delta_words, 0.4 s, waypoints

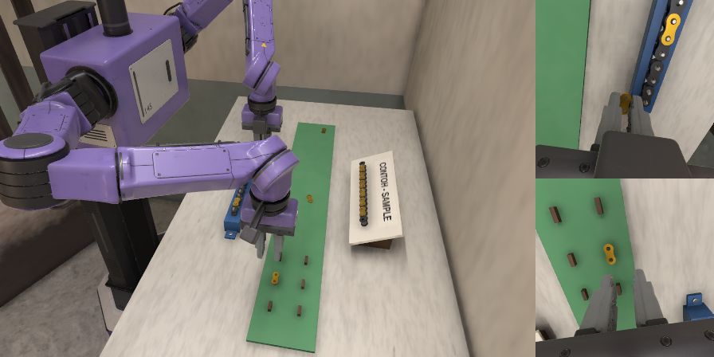R 2 574 500, 0 100 1, -98 0 18, 22. L -14 569 837, 0 100 1, -99 0 15, 13. Base. Camera 643, 0 62 78, 100 0 0

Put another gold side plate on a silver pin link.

R right 12 down 20 near 25 tipaway 0 L left 31 down 7 near 16 cw 2 close 4
